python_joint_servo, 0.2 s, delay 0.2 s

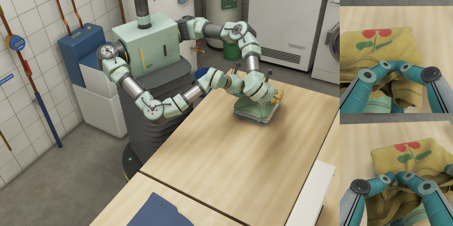R joints 69 -3 -64 87 97 -73 116, 450 272 933, -4 80 -60, 96 -14 -25, 4, tips 0 -10 148, 8 3 149, -10 8 147. L joints 107 14 -133 61 159 -144 -34, 548 316 933, -34 68 -66, 64 67 36, 2, tips 0 7 147, 4 -3 148, -14 -6 146. Torso joints 268. Base. Camera 1389 -596 1900, -68 33 -65, 51 85 -9
right.servo_j([1.202, -0.058, -1.119, 1.525, 1.687, -1.273, 2.019])
right.gripper.move(0.004)
right.move_thumb(0.000, -0.010, 0.148)
right.move_index(0.008, 0.003, 0.149)
right.move_middle(-0.010, 0.008, 0.147)
left.servo_j([1.874, 0.239, -2.314, 1.071, 2.768, -2.505, -0.589])
left.gripper.move(0.002)
left.move_thumb(0.000, 0.007, 0.147)
left.move_index(0.004, -0.003, 0.148)
left.move_middle(-0.014, -0.006, 0.146)
torso.move(0.268)
base.move(0.000, 0.000, 0.000)

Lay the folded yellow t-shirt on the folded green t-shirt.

right.servo_j([1.164, -0.027, -1.111, 1.533, 1.693, -1.258, 1.975])
right.gripper.move(0.007)
right.move_thumb(0.000, 0.008, 0.138)
right.move_index(-0.014, -0.009, 0.134)
right.move_middle(0.009, -0.006, 0.135)
left.servo_j([1.828, 0.192, -2.321, 1.000, 2.773, -2.516, -0.601])
left.gripper.move(0.006)
left.move_thumb(0.000, -0.008, 0.139)
left.move_index(-0.016, 0.009, 0.134)
left.move_middle(0.005, 0.003, 0.136)
